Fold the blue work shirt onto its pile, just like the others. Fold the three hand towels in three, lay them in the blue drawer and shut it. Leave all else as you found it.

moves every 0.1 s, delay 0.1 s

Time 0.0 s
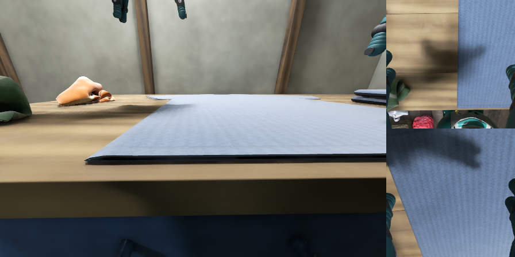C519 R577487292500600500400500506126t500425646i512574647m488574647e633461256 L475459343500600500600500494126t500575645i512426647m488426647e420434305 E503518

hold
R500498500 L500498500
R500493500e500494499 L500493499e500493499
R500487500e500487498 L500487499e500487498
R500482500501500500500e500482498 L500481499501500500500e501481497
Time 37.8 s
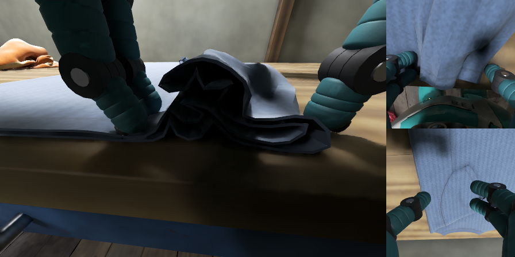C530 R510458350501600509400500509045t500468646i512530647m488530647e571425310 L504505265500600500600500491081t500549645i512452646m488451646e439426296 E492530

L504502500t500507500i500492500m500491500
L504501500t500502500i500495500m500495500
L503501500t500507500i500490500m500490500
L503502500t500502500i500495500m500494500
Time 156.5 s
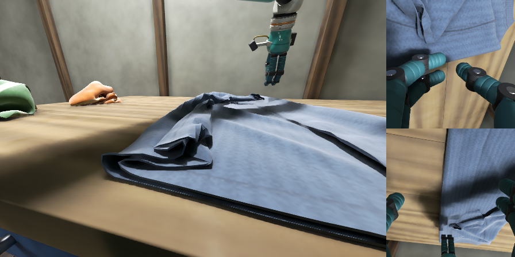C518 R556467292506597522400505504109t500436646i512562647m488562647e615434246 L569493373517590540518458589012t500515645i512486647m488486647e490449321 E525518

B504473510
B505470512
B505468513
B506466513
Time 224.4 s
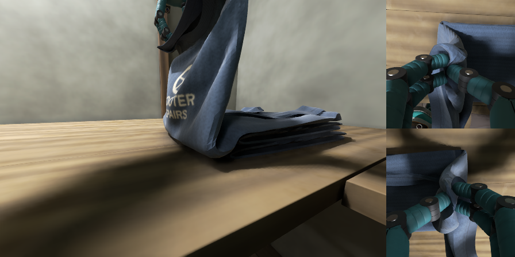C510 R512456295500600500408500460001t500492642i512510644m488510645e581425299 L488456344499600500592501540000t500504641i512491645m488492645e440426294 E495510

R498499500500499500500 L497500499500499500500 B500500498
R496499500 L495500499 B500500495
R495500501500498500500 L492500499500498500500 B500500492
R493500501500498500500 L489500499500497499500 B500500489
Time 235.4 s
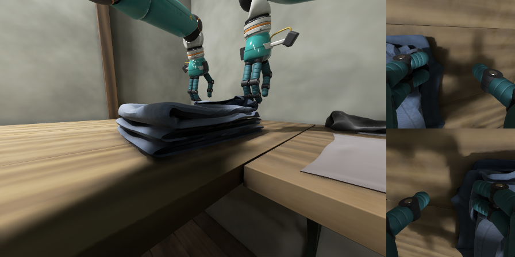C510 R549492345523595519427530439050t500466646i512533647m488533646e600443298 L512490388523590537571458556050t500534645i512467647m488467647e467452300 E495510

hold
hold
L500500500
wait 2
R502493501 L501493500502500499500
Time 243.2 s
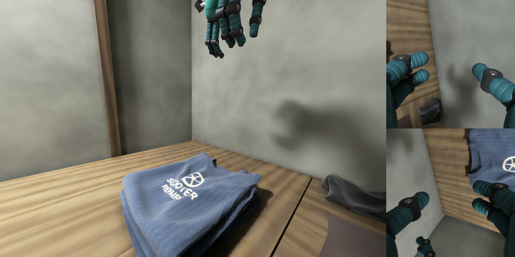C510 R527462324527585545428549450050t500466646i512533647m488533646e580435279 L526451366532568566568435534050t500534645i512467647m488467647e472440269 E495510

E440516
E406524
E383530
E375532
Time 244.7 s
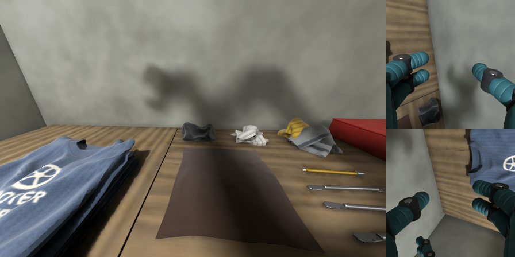C522 R447456314486585550486549414050t500466646i512533647m488533646e517429320 L416445342474568569522434572050t500534645i512467647m488467647e450434235 E448522

E536495
E565492
E595488
E621485
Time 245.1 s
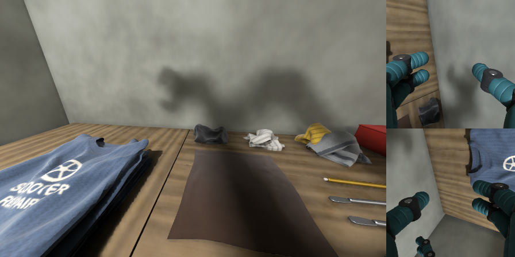C521 R459457320493585552476549416050t500466646i512533647m488533646e529429317 L432446352483568572531434569050t500534645i512467647m488467647e451435241 E456521

E642483
E656481
E662480
E661480
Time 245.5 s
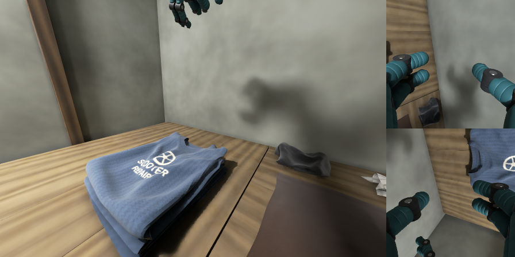C517 R517458326522585547434549443050t500466646i512533647m488533646e574431286 L512447368525567569564434540050t500534645i512467647m488467647e467436265 E489517

E653481
E637483
E614486
E585490
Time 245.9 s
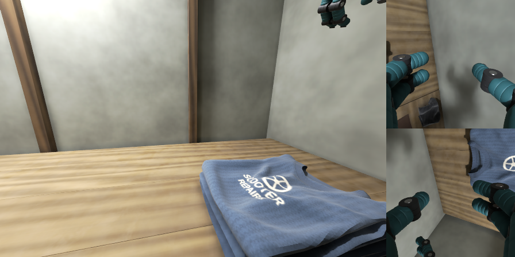C512 R576460293547585523413549498050t500466646i512533647m488533646e595433225 L598449328563567538575434491050t500534645i512467647m488467647e499438276 E528512

E553494
hold
hold
hold
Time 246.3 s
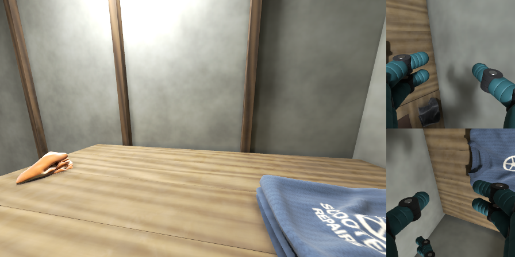C510 R592461267552585508416549524050t500466646i512533647m488533646e590434197 L624450295572567517569434470050t500534645i512467647m488467647e514439274 E545510

hold
hold
hold
R500501498501501501500e499496496 L491502502501501502500
R500503496502502502500e500495493 L481504504501502504500
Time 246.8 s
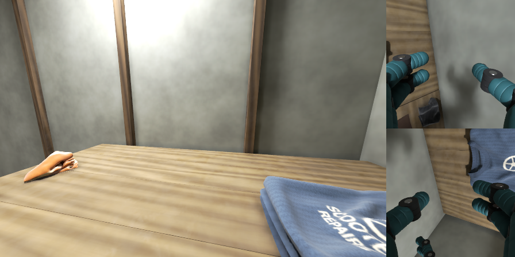C510 R593461266551585507416548525050t500466646i512533647m488533646e590434196 L625450293572568517569435468050t500534645i512467647m488467647e514439274 E546510

R499503495502504503500e500495491 L469506508502504506500
R499506493502506505500e500494490 L460511509502505509500
R499506492503507506500e500492486 L455510510502506510500
R500508492504507506500e501494486 L454512509502506510500
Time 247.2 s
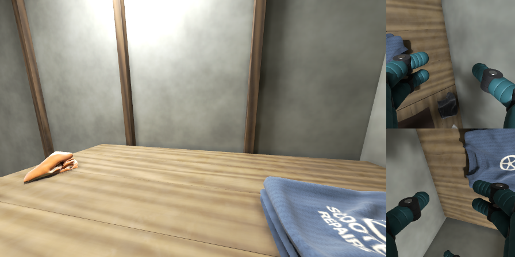C510 R592464263547588507416543532050t500466646i512533647m488533646e590432192 L610454296565574515573443462050t500534645i512467647m488467647e503434292 E546510

R499506492504506506500e500493486 L454511509502506510500
R499506491503506506500e501496487 L455511510502507510500
R500507491503507506500e504501489 L455513510502507511500
R500507492503507506500 L455512510503506511500e470496519
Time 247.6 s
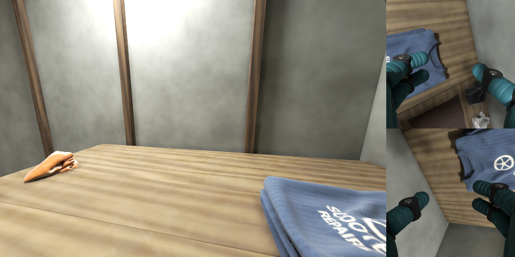C510 R592467260540591507416533543050t500466646i512533647m488533646e590429186 L590459301556582512576456453050t500534645i512467647m488467647e488432307 E546510

R500506492503506506500 L456512510503506510500e471497516
R499506492504506506500 L457510509502506510500e472498514
R499506492504507506500 L456511510502506510500
R499509491503507507500 L456515511502506511500
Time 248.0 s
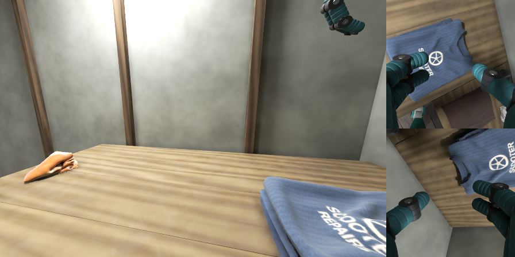C510 R591470256532594509418523553050t500466646i512533647m488533646e592430181 L570465305544589512577469444050t500534645i512467647m488467647e475431315 E546510

R499506492503506506500 L456510511503506510500
R500507491503506506500 L456511511503506510500
R499507491503507506500 L455511510502506510500
R499506492503507506500 L455511510502506510500
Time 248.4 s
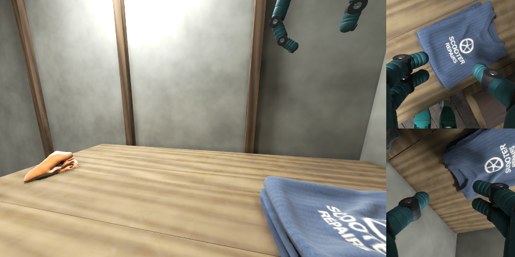C510 R591473252524596511423512562050t500466646i512533647m488533646e595433176 L550470310532594512575483436050t500534645i512467647m488467647e462432321 E546510

R499507492503506506500 L456511510503505511500
R500507492503507506500 L457512509503505511500
R500506492503506505500 L464510507502505508500
R500504494502504503500 L474507506501504506500e482500501
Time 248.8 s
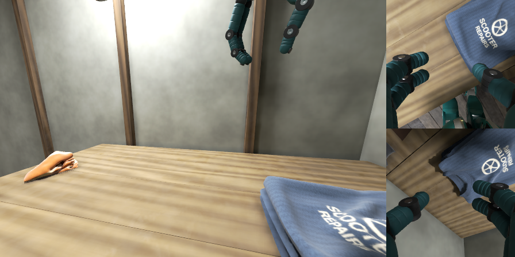C510 R590476249517598513429503570050t500466646i512533647m488533646e596435171 L530475315519597514571497430050t500534645i512467647m488467647e450434324 E546510

R500502497501502502500 L485504503
L495501501500500502500
hold
hold
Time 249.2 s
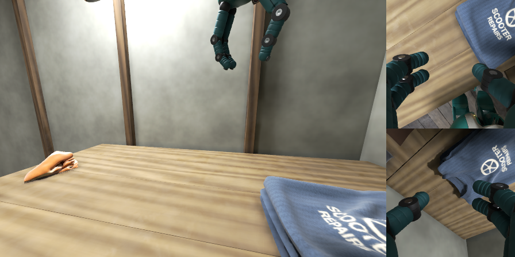C510 R590477248515598515431500572050t500466646i512533647m488533646e597437168 L525477316515598515570500428050t500534645i512467647m488467647e444434325 E546510

L500500500
B500501502
B499502507
B498504512
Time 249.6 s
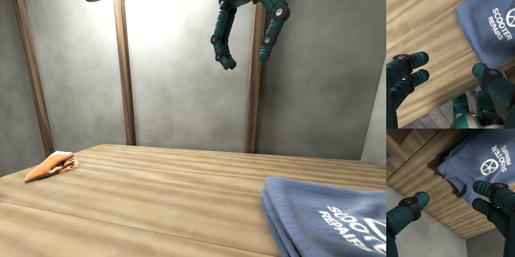C510 R590477248515598515431500572050t500466646i512533647m488533646e597437168 L525477316515598515570500428050t500534645i512467647m488467647e445434325 E546510

B498507518
B498509524
B497511530
B496513536
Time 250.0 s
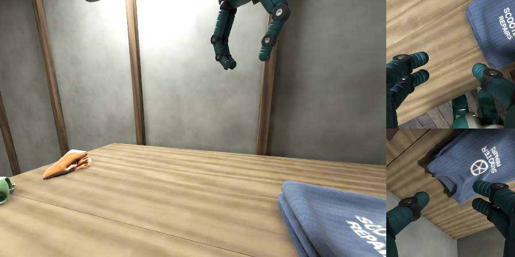C510 R590477248515598515431500572050t500466646i512533647m488533646e597436166 L525477316515598515570500428050t500534645i512467647m488467647e446434325 E546510

R499500500 B495515541
B494517546
B493518551
B493520556
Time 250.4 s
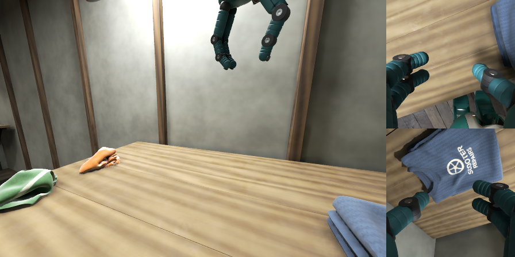C510 R590477248515598514431500572050t500466646i512533647m488533646e597436165 L525477316515598515570500428050t500534645i512467647m488467647e448434325 E546510

B493521560
B492523564
B491524568
B491525571
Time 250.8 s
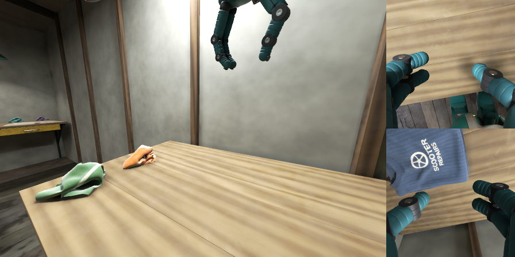C510 R590477248515598514431500572050t500466646i512533647m488533646e597436164 L525477316515598515570500428050t500534645i512467647m488467647e449434325 E546510

B490527574
B490528576
B490528578
B489528581
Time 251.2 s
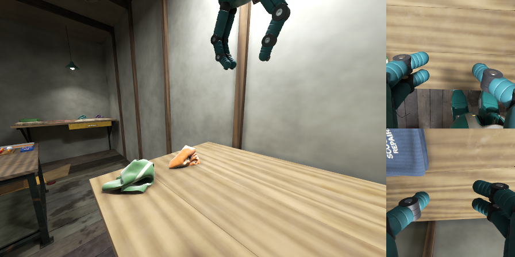C510 R590477248515598514431500572050t500466646i512533647m488533646e597436164 L525477316515598515570500428050t500534645i512467647m488467647e449434325 E546510

B489529583
B489530583
B489530584
B488530584
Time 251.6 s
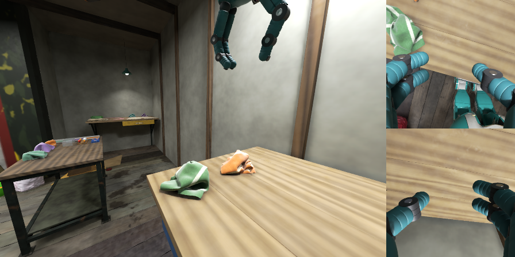C510 R590477248515598514431500572050t500466646i512533647m488533646e597436163 L525477316515598515570500428050t500534645i512467647m488467647e450434325 E546510

B488530584
B489529583
B489529582
B489529581
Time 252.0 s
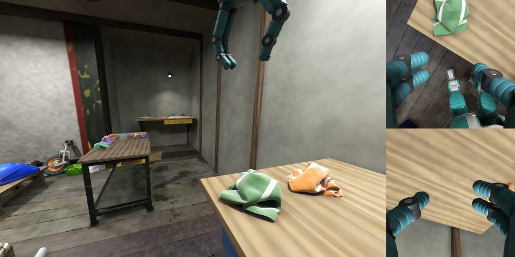C510 R590477248515598514431500572050t500466646i512533647m488533646e597436163 L525477316515598515570500428050t500534645i512467647m488467647e450434325 E546510

B490528579
B490527577
B490526575
B491525571
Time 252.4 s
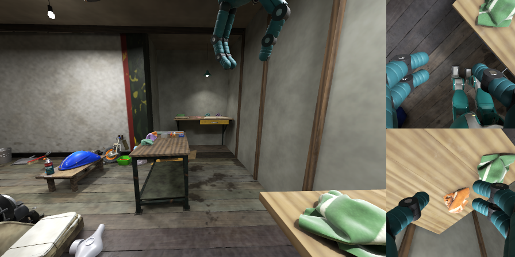C510 R590477248515598514431500572050t500466646i512533647m488533646e597436164 L525477316515598514570500428050t500534645i512467647m488467647e449434325 E546510

B492524567
B492523563
B492522560
B493520556
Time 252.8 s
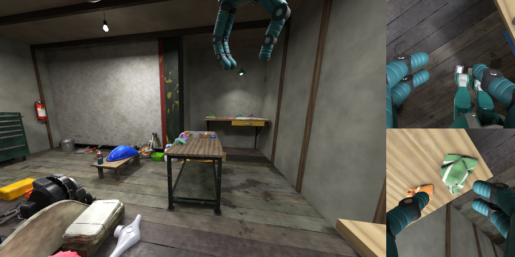C510 R590477248515598514431500572050t500466646i512533647m488533646e597436165 L525477316515598514570500428050t500534645i512467647m488467647e448434325 E546510

B494518551
B494516545
B495515541
B496513536
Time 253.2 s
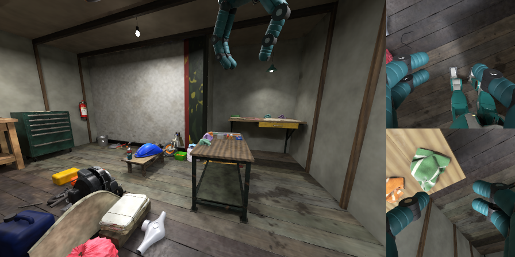C510 R590477248515598514431500572050t500466646i512533647m488533646e597436166 L525477316515598514570500428050t500534645i512467647m488467647e447434325 E546510

B497511530
B497509524
B498506518
B499504512
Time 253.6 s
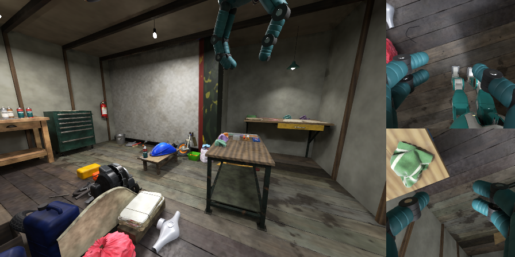C510 R590477248515598514431500572050t500466646i512533647m488533646e597436167 L525477316515598514570500428050t500534645i512467647m488467647e446434325 E546510

B499502506
hold
hold
hold
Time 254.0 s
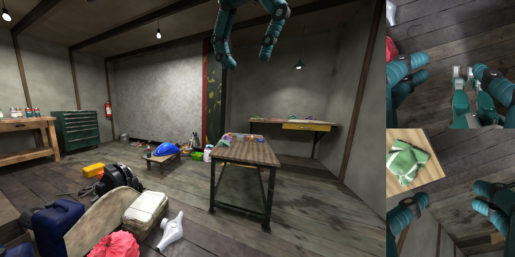C510 R590477248515598514431500572050t500466646i512533647m488533646e597436168 L525477316515598515570500428050t500534645i512467647m488467647e445434325 E546510

hold
hold
E499500
E487503
E464508
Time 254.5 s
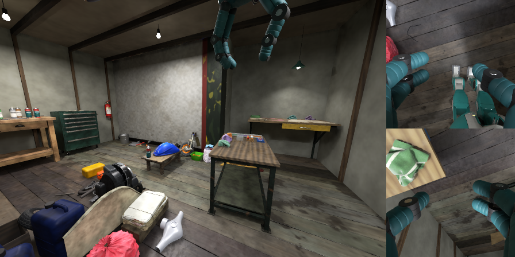C510 R590477248515598515430500572050t500466646i512533647m488533646e597436168 L524477316515598515570500428050t500534645i512467647m488467647e444434324 E546510

E434516
E404523
E378529
E358534
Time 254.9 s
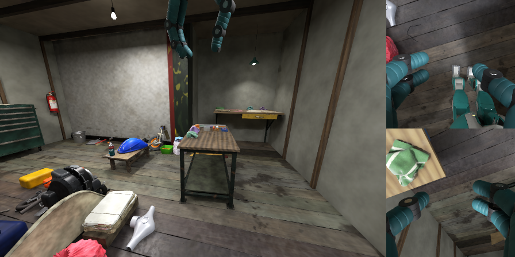C514 R580475274510598518412500548050t500466646i512533647m488533646e610435200 L497475319510598518588500452050t500534645i512467647m488467647e418432304 E528514

E345537
E340538
E343538
E355535
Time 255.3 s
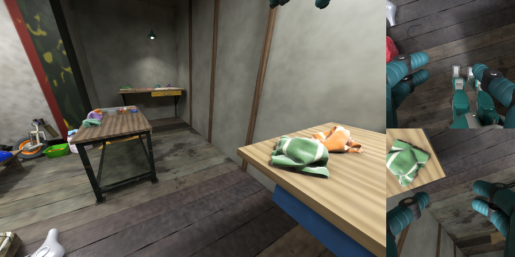C524 R532471314496598521402500483050t500466646i512533647m488533646e602431275 L439471298496598520598500518050t500534645i512467647m488467647e387428236 E490523

E375530
E401524
E432516
hold
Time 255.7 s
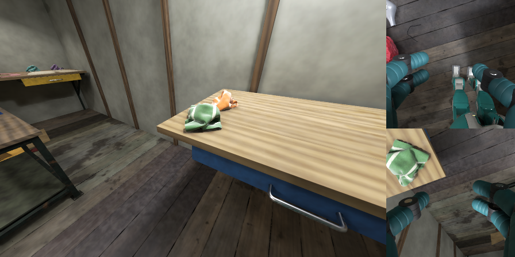C531 R483468319486598516424500435050t500466646i512533647m488533646e563428321 L411468258486598516576500565050t500534645i512467647m488467647e397425178 E459531

hold
hold
hold
hold
hold
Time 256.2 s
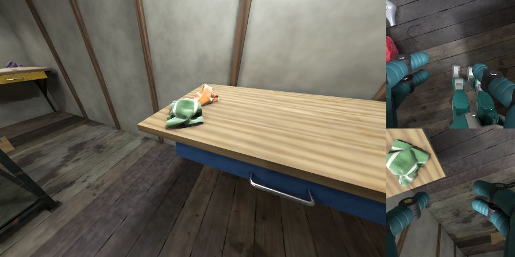C532 R475468317485598515430500429050t500466646i512533647m488533646e554427326 L409468250485598514570500572050t500534645i512467647m488467647e402425170 E454532

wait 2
B500499497
B500498493
B499497488
B499496484
B499495481
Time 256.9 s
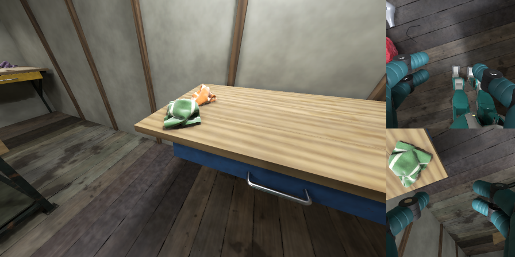C532 R475468318485598515430500429050t500466646i512533647m488533646e554427326 L409468250485598514570500572050t500534645i512467647m488467647e402425170 E454532

B499494477
B499494473
B499493468
B499491465
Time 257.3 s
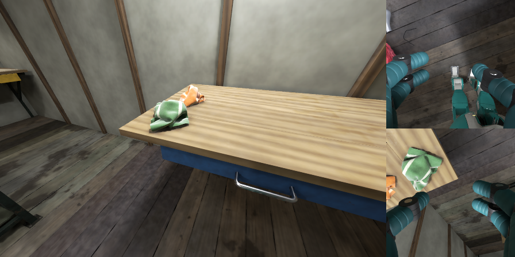C532 R475468318485598515430500429050t500466646i512533647m488533646e554427326 L409468250485598514570500572050t500534645i512467647m488467647e402425170 E454532

B498490461
B498490458
B498489454
B497488450
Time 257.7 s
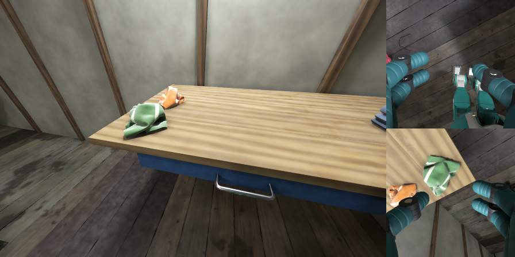C532 R475468318485598515430500429050t500466646i512533647m488533646e554427326 L409468250485598514570500572050t500534645i512467647m488467647e402425170 E454532

B497487447
B497486444
B497485441
B497485438
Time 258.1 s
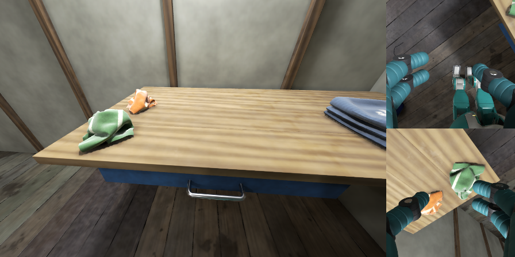C532 R475468318485598515430500429050t500466646i512533647m488533646e554427326 L409468250485598514570500572050t500534645i512467647m488467647e402425170 E454532

B497484435
B497484433
B496483430
B496482428
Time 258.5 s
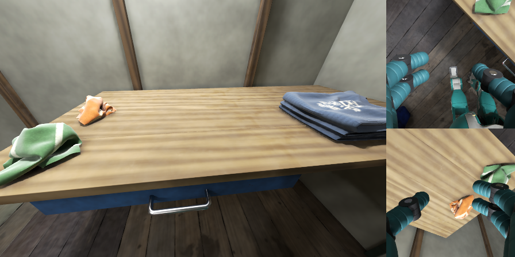C532 R475468317485598515430500429050t500466646i512533647m488533646e554427326 L409468250485598514570500572050t500534645i512467647m488467647e402425170 E454532

B496482426
B496482423
B496481422
B495480420
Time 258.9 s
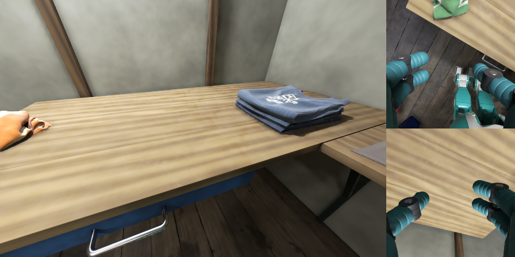C532 R475468318485598515430500429050t500466646i512533647m488533646e554427326 L409468250485598514570500572050t500534645i512467647m488467647e402425170 E454532

B495480419
B495480418
B496480416
B496480415
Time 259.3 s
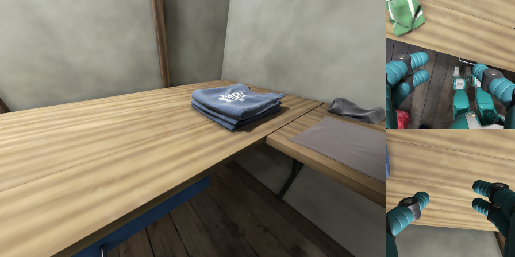C532 R475468318485598515430500429050t500466646i512533647m488533646e554427326 L409468250485598514570500572050t500534645i512467647m488467647e402425170 E454532

B495479415
B495479414
B495479413
B495479413
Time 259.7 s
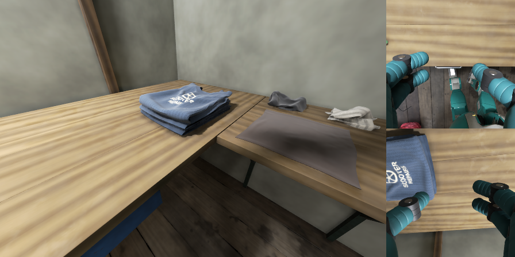C532 R475468318485598514430500429050t500466646i512533647m488533646e554427326 L409468250485598514570500572050t500534645i512467647m488467647e402425170 E454532

B495479414
B495479414
B495479415
B495479415
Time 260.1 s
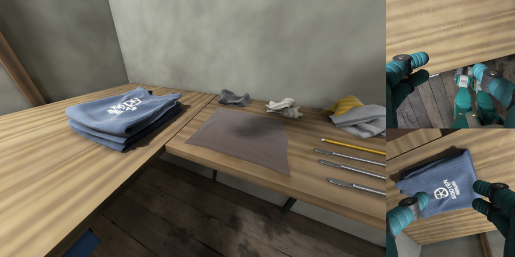C532 R475468318485598515430500429050t500466646i512533647m488533646e555427326 L409468250485598514570500572050t500534645i512467647m488467647e402425170 E454532

B495480416
B496480417
B496480418
B495480419
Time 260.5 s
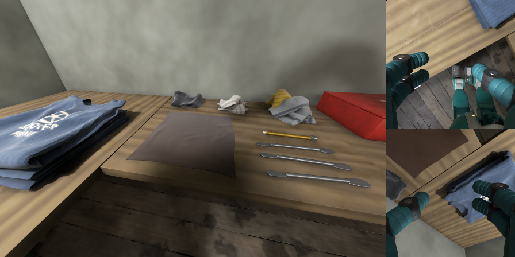C532 R475468318485598515430500429050t500466646i512533647m488533646e554427326 L409468250485598514570500572050t500534645i512467647m488467647e402425170 E454532

B495481421
B496482423
B496482425
B496482428
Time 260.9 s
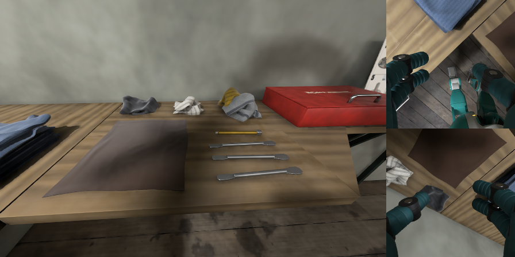C532 R475468318485598515430500429050t500466646i512533647m488533646e554427326 L409468250485598514570500572050t500534645i512467647m488467647e402425170 E454532

B496483430
B497484433
B497484435
B497484437
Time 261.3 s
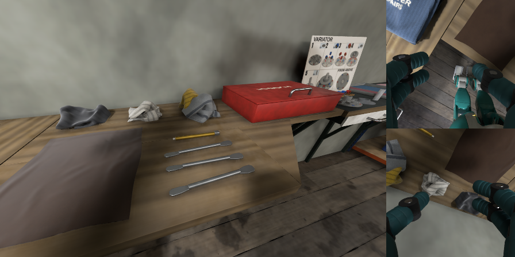C532 R475468318485598514430500429050t500466646i512533647m488533646e554427326 L409468250485598514570500572050t500534645i512467647m488467647e402425170 E454532

B497485441
B497486444
B497487447
B498488450
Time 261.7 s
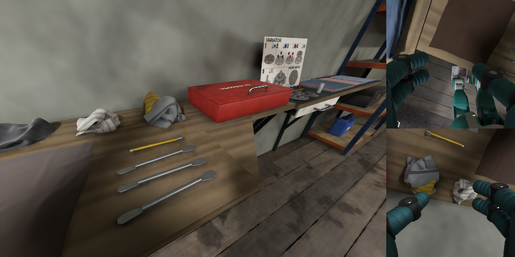C532 R475468318485598514430500429050t500466646i512533647m488533646e554427326 L409468250485598514570500572050t500534645i512467647m488467647e402425170 E454532

B498489453
B498490457
B498491462
B498491465
